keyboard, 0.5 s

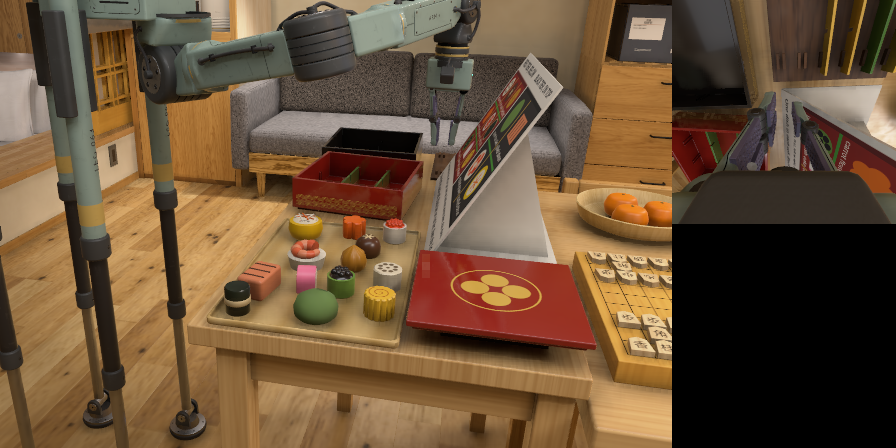R 222 273 1186, -1 100 0, 97 1 -25, 20. Base. Camera 1133, 1 37 93, 100 -2 0

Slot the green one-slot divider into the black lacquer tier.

> d95 f1 w51 q2
